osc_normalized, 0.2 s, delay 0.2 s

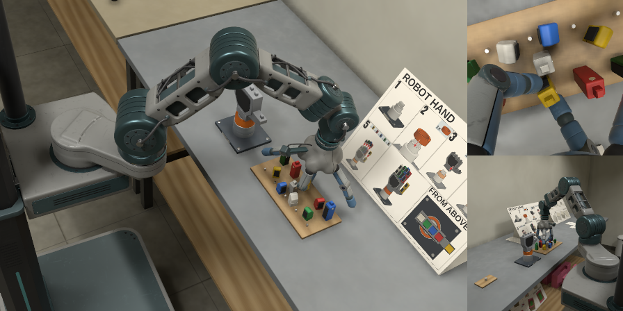R 556 -263 891, -7 10 -99, 83 56 0, 15, tips 0 -17 156, 127 0 135, 0 17 157, -123 0 138. Base. Camera -135 -1031 2044, 35 58 -73, 90 -43 9

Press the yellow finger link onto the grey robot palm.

[-0.023, 0.101, 0.293, -0.003, -0.002, -0.015, 0.99, 0.000, 0.000, 0.000, 0.000, 0.000, 0.000, 0.000, 0.000, 0.000, 0.000, 0.000, 0.000, 0.000, 0.000, 0.000]
